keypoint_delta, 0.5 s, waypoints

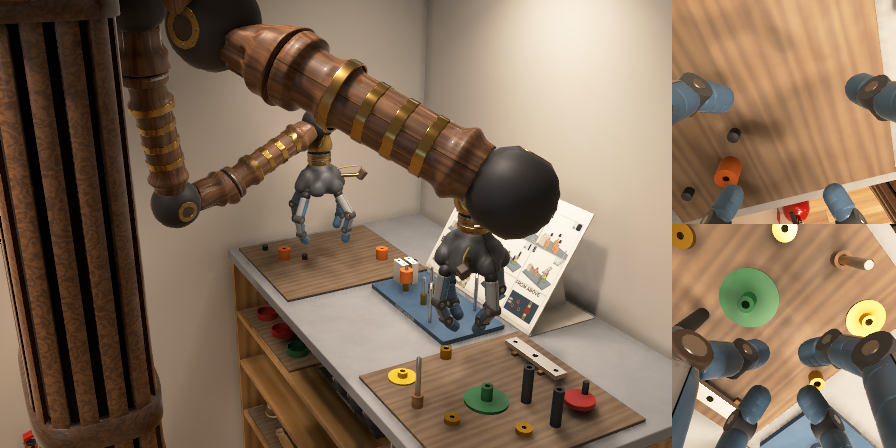R 241 665 1221, 0 100 0, -45 0 89, 40, tips 0 -30 179, 30 0 179, 0 30 179, -30 0 179. L -44 708 1783, 1 100 0, 80 -1 -60, 123, tips 0 76 179, 66 0 179, 0 -67 179, -65 0 179. Base. Camera 826, 0 36 93, 100 1 0

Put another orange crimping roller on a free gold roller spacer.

R500500500498499504502500496t500500500i500500500m500500500r500500500 L412525554462500524533498478t500478500i477500500m500524500r523500500 B500500500
